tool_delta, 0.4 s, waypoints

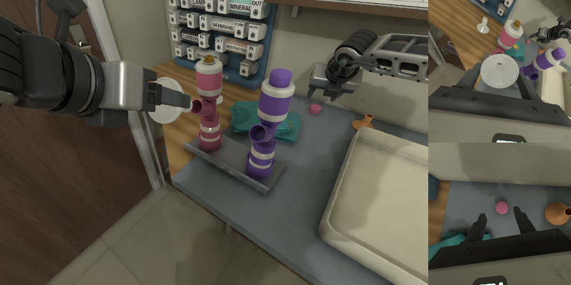R 335 314 551, 17 82 54, 95 1 -32, 58. L -85 172 284, 44 58 69, 89 -21 -40, 75. Base. Head -15 43. Camera 392, 0 68 73, 100 0 0

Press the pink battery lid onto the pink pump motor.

R504501510499501500500 L500500500500500500490 B500500500
